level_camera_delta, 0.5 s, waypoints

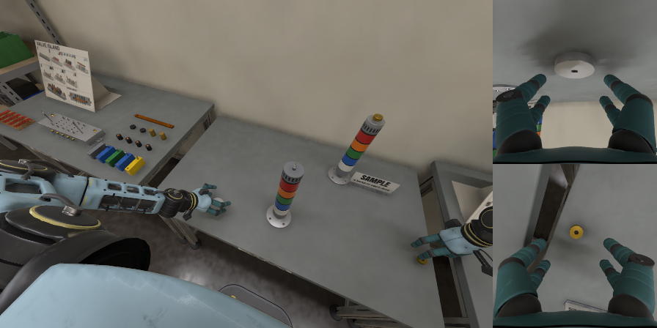R 602 636 160, 1 100 0, -100 1 -6, 80, tips 19 -48 131, 19 48 131, -19 48 131, -19 -48 131. L -114 670 362, 53 71 45, -65 1 76, 81, tips 19 49 131, 19 -48 131, -19 -48 131, -19 48 131. Base. Camera 711, 0 78 63, 100 0 0

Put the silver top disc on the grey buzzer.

R500500500500500500499t500500500i500499499m500500500r500500500 L499513499500500500499t500500500i500500500m500500500r500500501 B500500500
